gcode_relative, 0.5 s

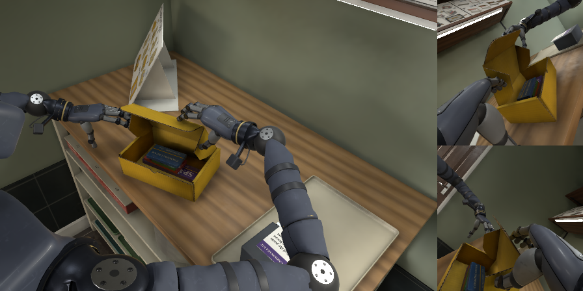R 540 -95 1081, 11 69 -71, 11 70 70, 79, tips 15 3 126, 21 96 125, 4 97 125, -13 93 122, -27 94 107. L 515 169 983, 25 -46 -85, -41 74 -53, 96, tips 15 24 116, 21 -118 117, 4 -119 118, -12 -119 114, -28 -114 95. Base. Camera -72 -450 1653, 69 31 -66, 44 -90 3

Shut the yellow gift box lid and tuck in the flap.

T1 G91 G1 X-8.7 Y0.2 Z-14.3 A-1.0 B0.0 C-0.1 S73.2
T1 M100 (thumb) 0.0 1.3 0.0
T1 M100 (index) -0.3 -1.2 -0.3
T1 M100 (middle) 0.0 -1.1 0.0
T1 M100 (ring) 0.0 -1.2 0.0
T1 M100 (little) 0.1 -0.6 1.2
T2 G91 G1 X-6.2 Y0.9 Z-9.9
